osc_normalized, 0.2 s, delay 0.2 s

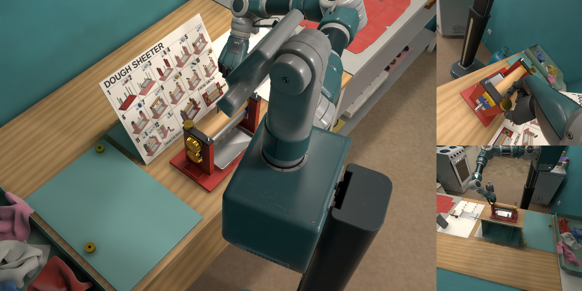R 327 -497 194, 0 0 -100, -7 100 0, 10, tips 6 29 124, 22 63 124, 6 45 70, -10 42 62, -22 41 56. Base. Camera -39 460 1220, 25 -55 -80, -91 -41 0

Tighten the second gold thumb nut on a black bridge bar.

[0.000, 0.000, 0.000, 0.000, 0.000, 0.000, 0.74, -0.013, -0.075, 0.018, -0.013, 0.069, 0.018, 0.000, 0.000, 0.000, 0.000, 0.000, 0.000, 0.000, 0.000, 0.000, 0.000, 0.000, 0.000]
